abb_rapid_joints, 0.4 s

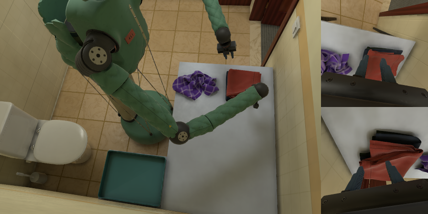R joints 49 15 -65 74 66 -72 -67, 819 103 128, -4 40 -92, -91 -40 -13, 56. L joints 33 59 -64 121 38 -73 -18, 619 297 163, 31 0 -95, 93 20 31, 31. Torso joints 948. Base. Camera 645 -664 1547, -23 33 -92, 94 33 -11
T_ROB_R: MoveAbsJ [48.9,15.0,-65.3,74.1,66.2,-72.3,-67.3], vmax, fine, tool0;
T_ROB_R: g_MoveTo 56.3;
T_ROB_L: MoveAbsJ [33.1,59.2,-63.5,120.7,38.1,-73.3,-18.0], vmax, fine, tool0;
T_ROB_L: g_MoveTo 30.5;
Set_torso [947.5];
Set_base [0.0,0.0,0.0];

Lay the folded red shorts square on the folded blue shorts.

T_ROB_R: MoveAbsJ [52.4,4.7,-63.0,52.2,76.3,-76.7,-83.2], vmax, fine, tool0;
T_ROB_R: g_MoveTo 60.3;
T_ROB_L: MoveAbsJ [33.1,59.2,-63.5,120.9,38.0,-73.5,-17.9], vmax, fine, tool0;
